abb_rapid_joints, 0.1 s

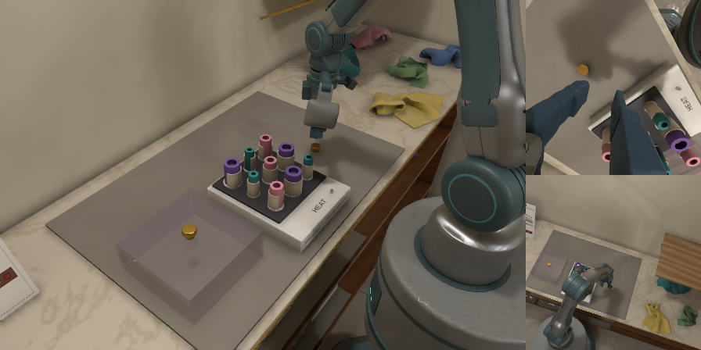R joints 39 20 121 1 38 -54, 375 -277 124, 0 1 -100, -25 97 1, 39. Torso joints 151. Camera 239 601 727, 23 -73 -65, -95 -31 1
MoveAbsJ [39.1,20.3,121.4,1.1,38.4,-54.4], vmax, fine, tool0;
g_MoveTo 39.4;
Set_torso [150.8];

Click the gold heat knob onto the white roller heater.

MoveAbsJ [42.4,27.1,116.9,-0.4,35.7,-53.4], vmax, fine, tool0;
